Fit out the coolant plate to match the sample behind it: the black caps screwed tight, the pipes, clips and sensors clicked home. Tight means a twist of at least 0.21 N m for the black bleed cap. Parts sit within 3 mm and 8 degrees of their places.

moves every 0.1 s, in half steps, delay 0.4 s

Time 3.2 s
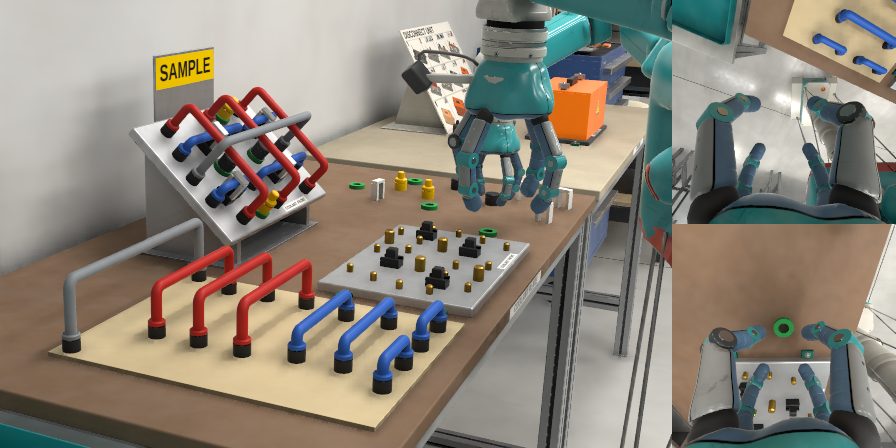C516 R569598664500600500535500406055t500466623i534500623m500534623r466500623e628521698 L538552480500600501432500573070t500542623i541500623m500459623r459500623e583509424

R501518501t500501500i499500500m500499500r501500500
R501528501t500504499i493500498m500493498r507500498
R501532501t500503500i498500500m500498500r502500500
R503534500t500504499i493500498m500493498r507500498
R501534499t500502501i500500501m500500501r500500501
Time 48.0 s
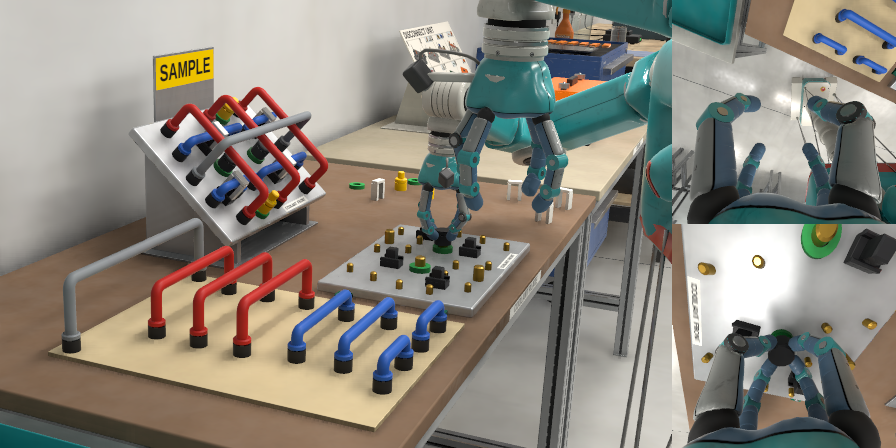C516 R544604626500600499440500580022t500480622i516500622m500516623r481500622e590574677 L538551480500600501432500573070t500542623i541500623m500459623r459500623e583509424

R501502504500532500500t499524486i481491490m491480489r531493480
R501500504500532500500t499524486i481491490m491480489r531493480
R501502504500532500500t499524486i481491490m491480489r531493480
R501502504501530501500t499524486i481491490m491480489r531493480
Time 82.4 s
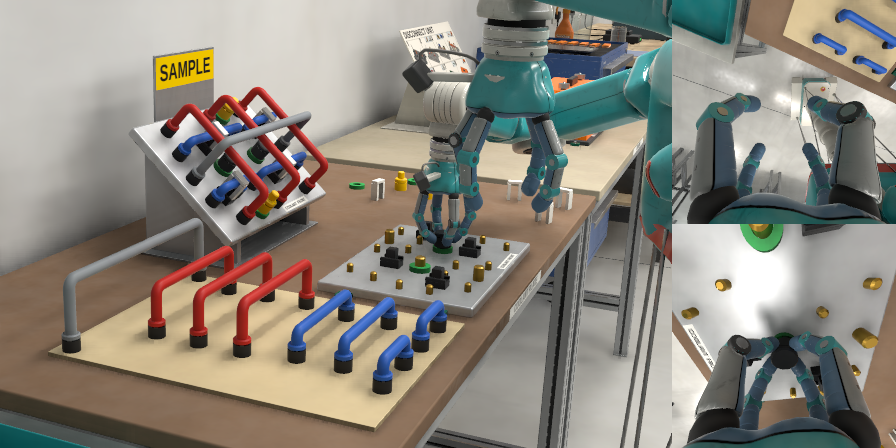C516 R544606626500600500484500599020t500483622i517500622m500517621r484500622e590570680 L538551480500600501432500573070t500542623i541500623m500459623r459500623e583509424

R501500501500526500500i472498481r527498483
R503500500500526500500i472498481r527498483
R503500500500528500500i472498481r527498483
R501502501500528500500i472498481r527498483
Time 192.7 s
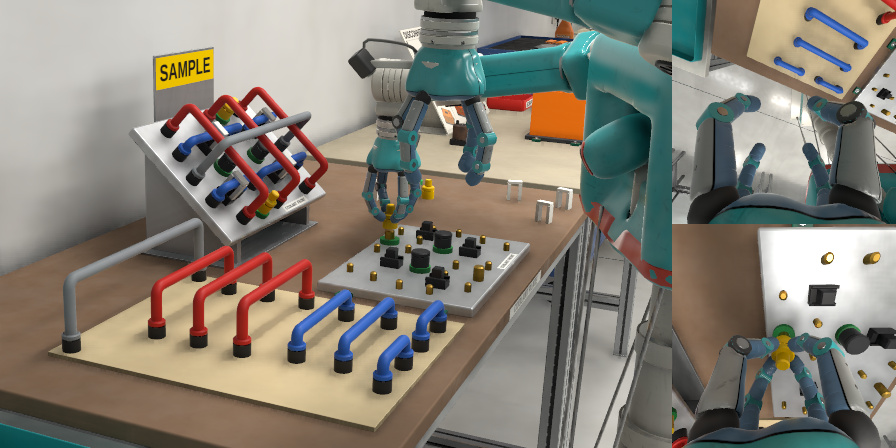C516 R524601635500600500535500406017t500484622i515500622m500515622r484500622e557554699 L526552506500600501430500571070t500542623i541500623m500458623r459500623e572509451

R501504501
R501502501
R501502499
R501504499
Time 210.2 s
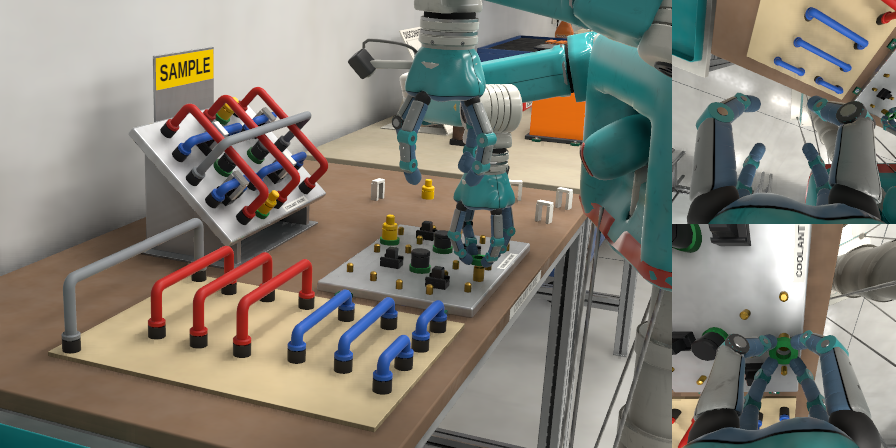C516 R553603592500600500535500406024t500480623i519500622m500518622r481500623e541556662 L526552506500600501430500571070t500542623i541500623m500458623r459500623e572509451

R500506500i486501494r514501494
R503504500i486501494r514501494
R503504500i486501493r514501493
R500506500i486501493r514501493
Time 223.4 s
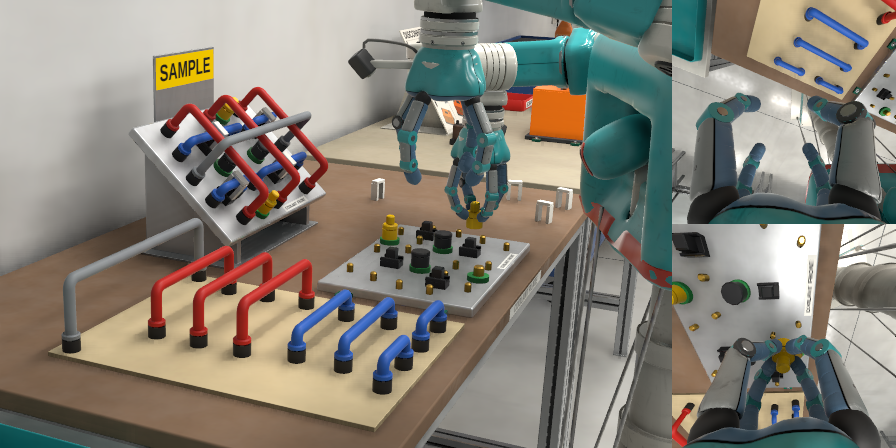C516 R554591603500600501533500406016t500488622i512500621m500518623r481500622e541546673 L526552506500600501430500571070t500542623i541500623m500458623r459500623e572509451

R502526485t499521486i473503480m496464473r536503472
R502524496499498499500t499521486i473503481m496464473r536503472
R501518501t499521486i474503481m496464473r536503472
R500510503500500500500t499521487i474503481m496464473r536503472
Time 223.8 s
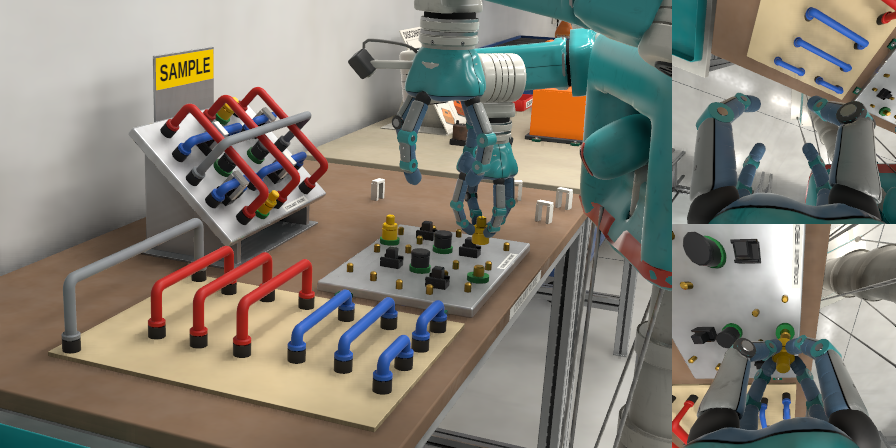C516 R554593593500600500534500406016t500488622i512500621m500518623r481500622e539548664 L526552506500600501430500571070t500542623i541500623m500458623r459500623e572509451

R501502501t499521487i474503481m496464473r536503472
Rt499521486i474504481m496464473r536503471
Rt499521486i474504481m496464473r536503471
Rt499521486i474504481m495464473r536503471
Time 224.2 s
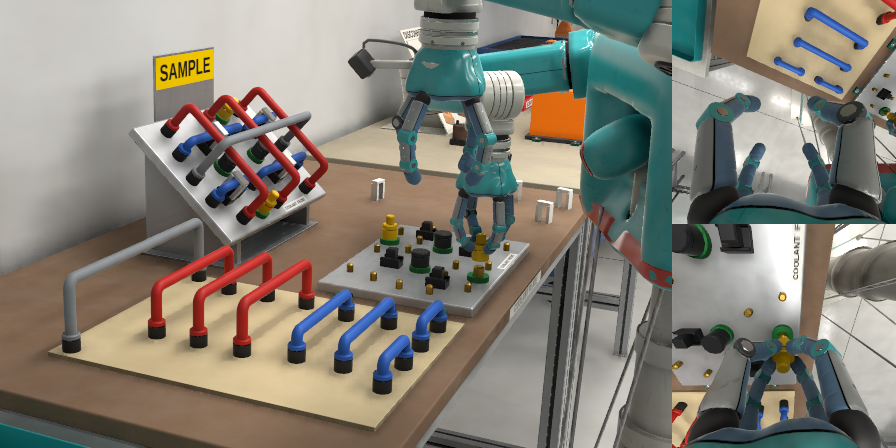C516 R554599592500600500535500406016t500488622i512500621m500518623r481500622e540551663 L526552506500600501430500571070t500542623i541500623m500458623r459500623e572509451

Rt499521487i474504482m495464473r536503471
Rt498521487i474504482m495464473r536503471
Rt498520487i474504482m495464473r536503471
R503500503t498520487i474504482m495464473r536503471
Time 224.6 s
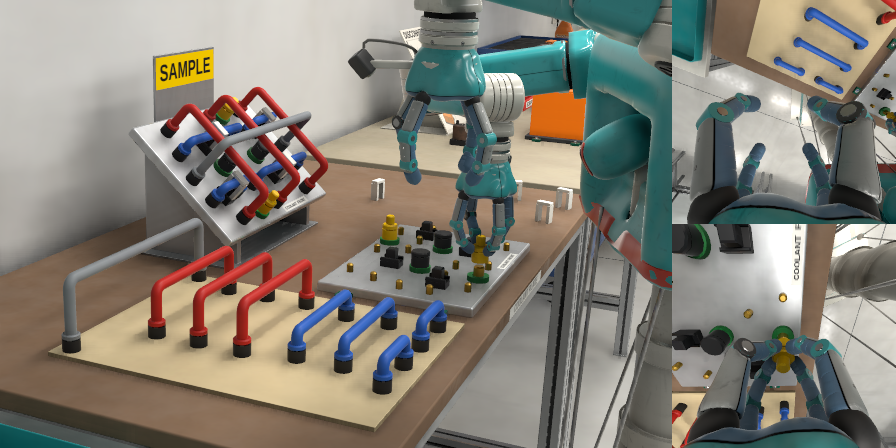C516 R554599592500600500535500406017t500488622i512500621m500518623r481500622e540552663 L526552506500600501430500571070t500542623i541500623m500458623r459500623e572509451

R504502504t498520487i475504482m495464473r536503471
R503502503t498520487i475504482m495464473r536503471
R501502501t498520487i475504482m495464473r536503471
R500504500t498520487i475504483m495464473r536504471
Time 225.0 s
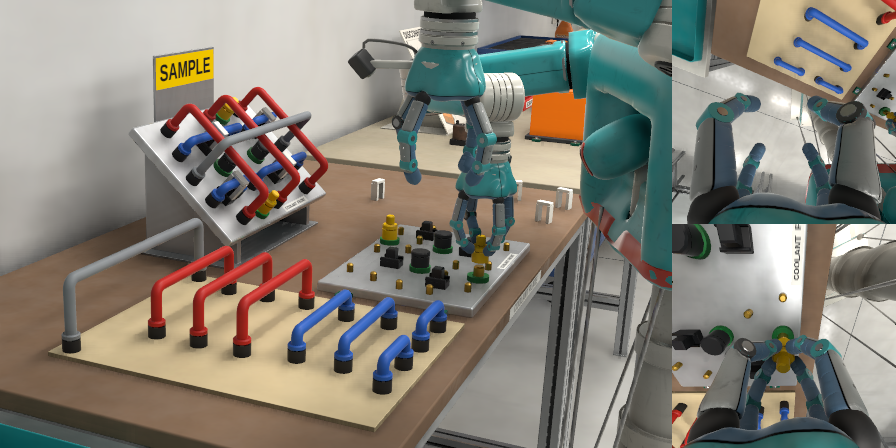C516 R554599592500600500535500406017t500488622i512500621m500518623r481500622e540552663 L526552506500600501430500571070t500542623i541500623m500458623r459500623e572509451

Rt498520487i475504483m495464473r536504471
R503502500t498520487i475504483m495464473r536504471
R503502500t498520487i475504483m495464473r536504471
R500504500t498520487i475505483m495464473r536504471
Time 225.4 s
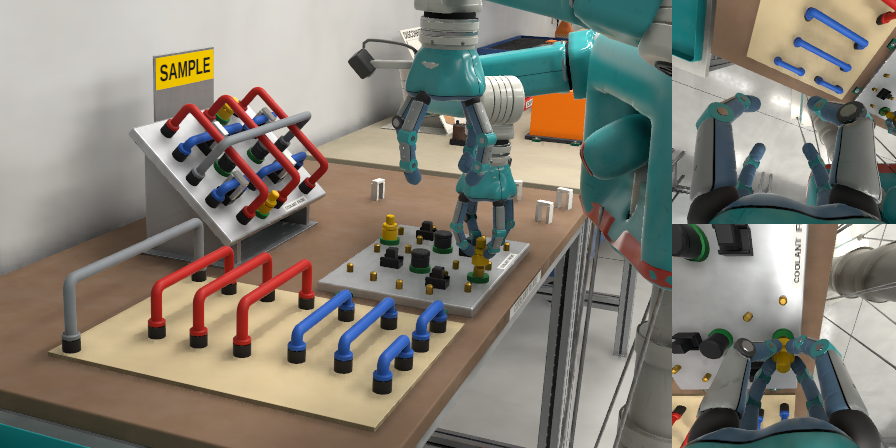C516 R554601593500600500535500406017t500488622i512500621m500518623r481500622e540552664 L526552506500600501430500571070t500542623i541500623m500458623r459500623e572509451

R500504500t498520487i475505483m495464473r536504471
Rt498520487i475505483m495464473r536504471
Rt498520488i476505484m495464473r536504471
Rt498520488i476505484m494464473r536504471
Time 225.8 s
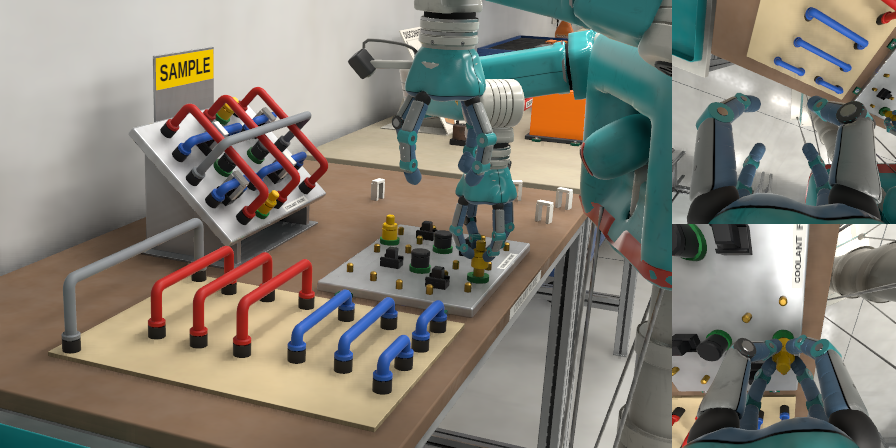C516 R554602593500600500535500406017t500488622i512500622m500518623r482500622e540553664 L526552506500600501430500571070t500542623i541500623m500458623r459500623e572509451

Rt498520488i476505484m494464473r536504471
Rt498520487i476505483m494464472r536504470
R501500501t498520487i476505483m494464472r536504470
R501502501t498520488i476505484m494464473r536504471
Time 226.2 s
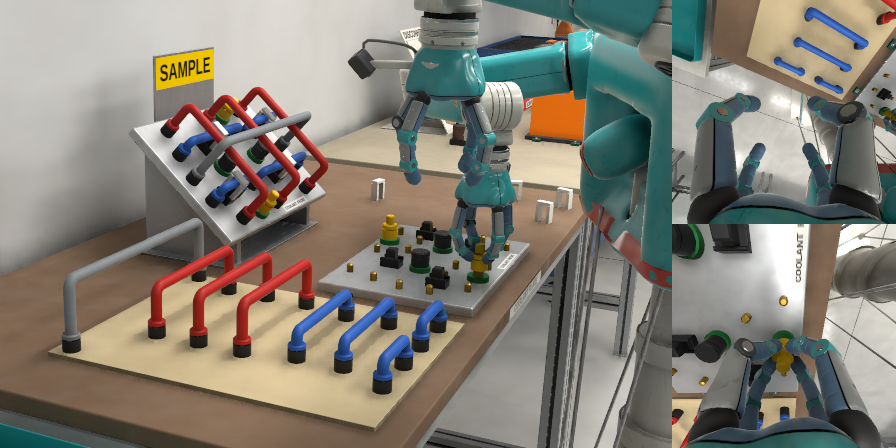C516 R554602593500600500535500406017t500488622i512500622m500518623r482500622e540553664 L526552506500600501430500571070t500542623i541500623m500458623r459500623e572509451

R501502501t498519488i476505484m494464473r536504471
R503502503t498519488i476505484m494464473r536504471
R503502503t498519488i476505484m494464473r536504471
R501502501t498519488i476505484m494464473r536504471
R501502501t498519488i476506484m494464473r536504471
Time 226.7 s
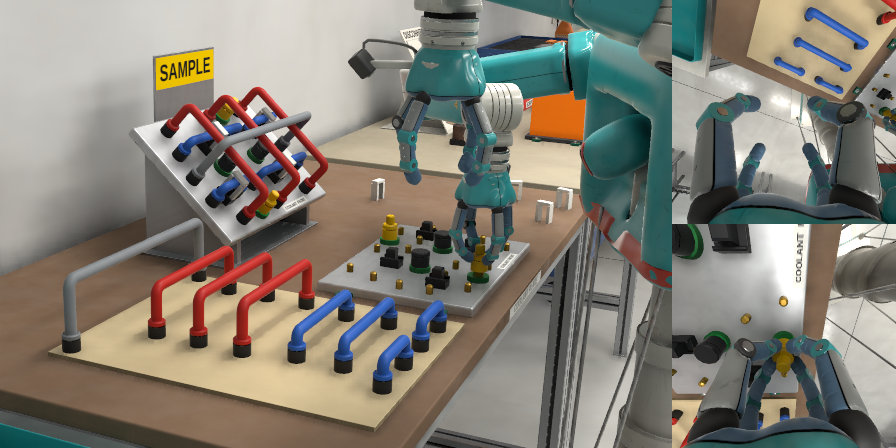C516 R554603593500600500535500406017t500488623i512500622m500518623r482500622e540554664 L526552506500600501430500571070t500542623i541500623m500458623r459500623e572509451

R503504503t498519488i476506484m494464473r536504471
R503504503t498519487i477506484m494464472r536504470
R501504501t498519488i477506484m494464472r536505470
R501504501t498519488i477506484m494464472r536505470
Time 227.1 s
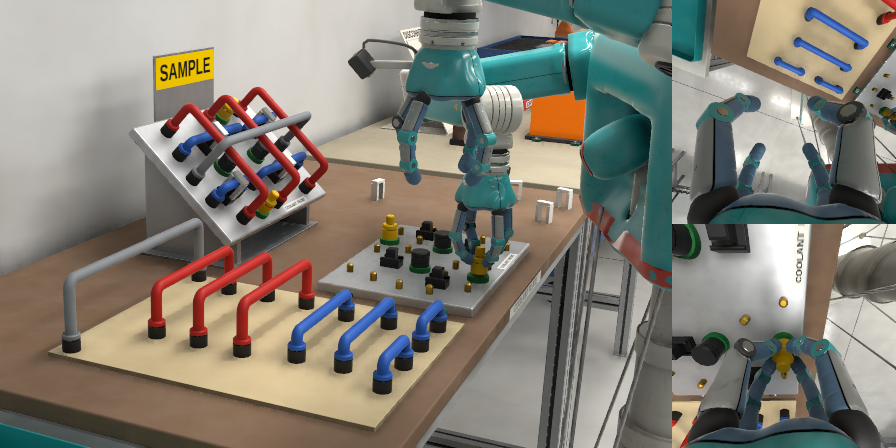C516 R554604593500600500535500406017t500488623i512500622m500518623r482500622e541554664 L526552506500600501430500571070t500542623i541500623m500458623r459500623e572509451

R503506503t498519489i477506485m494463473r536505471
Rt498519489i477506485m494463473r536505471
Rt498518489i477506485m494463473r536505471
Rt498518489i477506485m494463473r536505471
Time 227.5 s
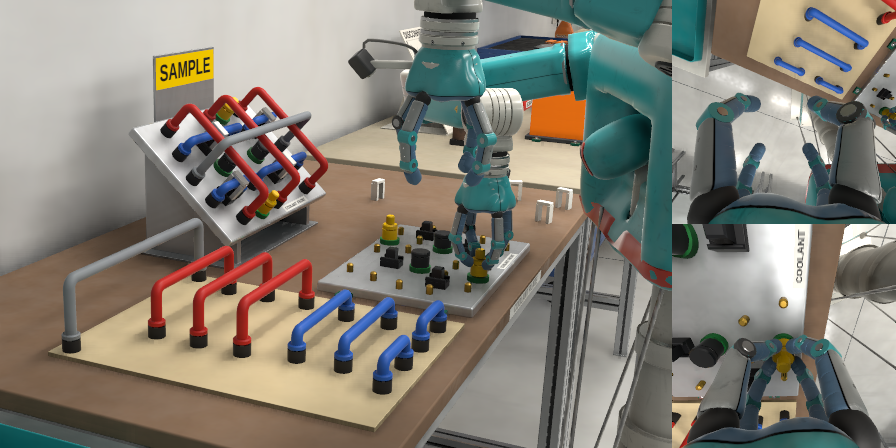C516 R554605593500600499535499406017t500488622i512500622m500518623r482500622e541555664 L526552506500600501430500571070t500542623i541500623m500458623r459500623e572509451

Rt498518488i477506485m493463472r536505470
Rt498518488i477506485m493463472r536505470
R501502504t498518488i478506485m493463472r536505470
R503500503t498518489i478506485m493463472r536505470
R503496503t498518489i478507485m493463472r536505470
R503494503t498518489i478507485m493463472r536505470
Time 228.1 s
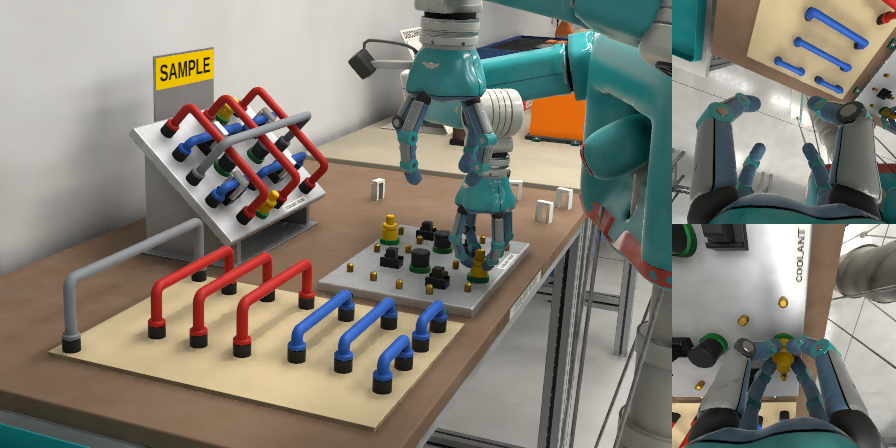C516 R554605593500600499535499406017t500488622i512500622m500518623r482500622e541555664 L526552506500600501430500571070t500542623i541500623m500458623r459500623e572509451

R503494503t498518489i478507485m493463472r536505470
R503492503t498518489i478507485m493463472r536505470
Rt498518489i478507486m493463472r536505470
Rt498518489i478507486m493463472r536505470
Rt498518489i478507486m493463472r536505470
Rt498518489i478507486m493463472r536505470
Rt498518489i478507486m493463472r536505470
Rt498518489i478507486m493463472r536506470
R503498500t498517490i478507486m493463472r536506470
Rt498517490i478507486m493463472r536506470
Rt498518489i478507486m493463472r536506470
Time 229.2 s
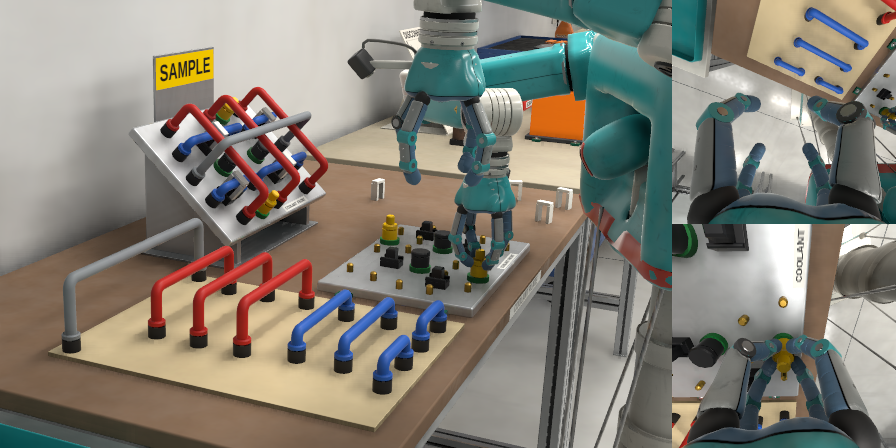C516 R554605593500600500535500406017t500488622i512500622m500518623r482500622e541555664 L526552506500600501430500571070t500542623i541500623m500458623r459500623e572509451

Rt498518489i479508486m493463472r536506470
Rt498515491i481506488m493467477r533505475
Rt499507497i492503496m497485493r516502492
Rt500499500i501500500m500500501r500500501
Rt500498500i502500500m500502500r499500500
R501498501t500497500i503500500m500503500r498500500
Rt500496500i504500500m500503499r497500499
Rt500488500i512500501m500510500r490500500
Rt500488500i512500501m500511500r487500500
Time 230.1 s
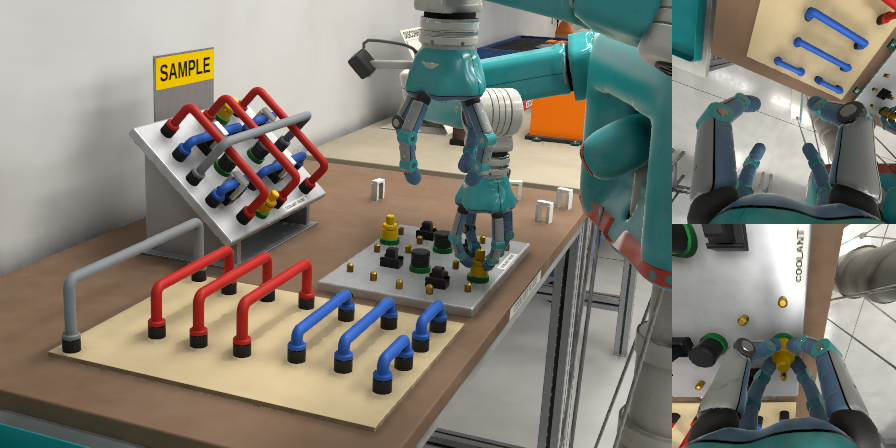C516 R554604593500600500535500406020t500486623i514500622m500519624r480500623e541555664 L526552506500600501430500571070t500542623i541500623m500458623r459500623e572509451

Ri510500501m500507500r492500501
Ri506500500m500502500r499500500
Rm500499500r503500500
hold
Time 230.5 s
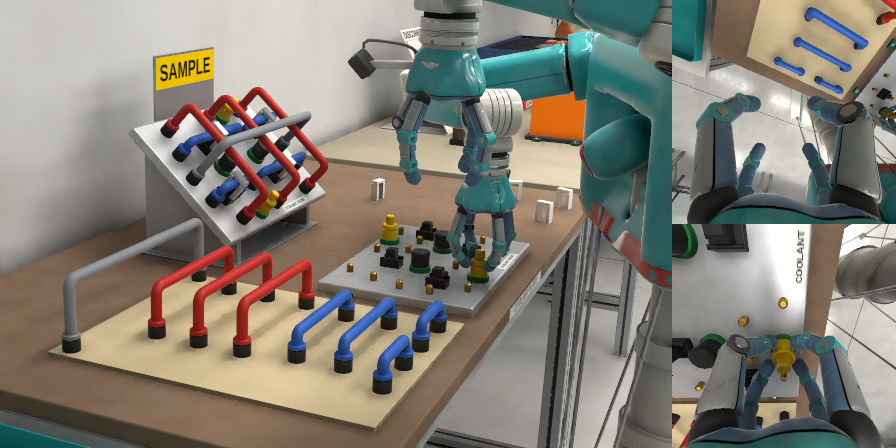C516 R554605593500600500535500406038t500476623i523500623m500527623r472500623e541555664 L526552506500600501430500571070t500542623i541500623m500458623r459500623e572509451

hold
R501476501
R501454504500502500500
R501442504
R501440504501502501500
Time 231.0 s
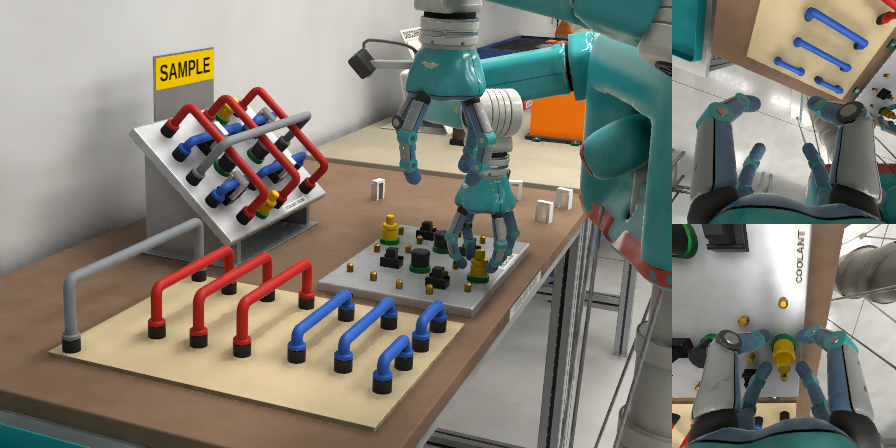C516 R554605593500600500535500406044t500472623i528500623m500529623r471500623e541555664 L526552506500600501430500571070t500542623i541500623m500458623r459500623e572509451

R497442518501504501500
R492448539
R488464562500502500500
R482480577500502500500
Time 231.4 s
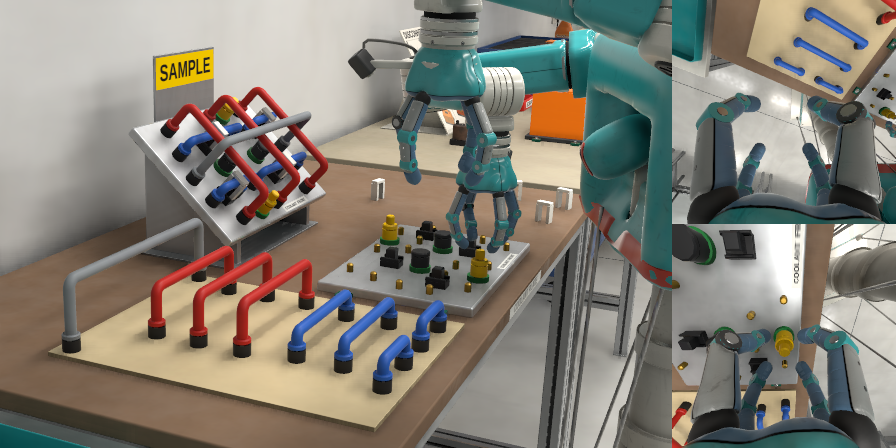C516 R554596593500600500534500406044t500472623i528500623m500529623r471500623e540551664 L526552506500600501430500571070t500542623i541500623m500458623r459500623e572509451

R481488584
R479486588500502500500t500499500i501500500
R479486591
R477486592500504500500
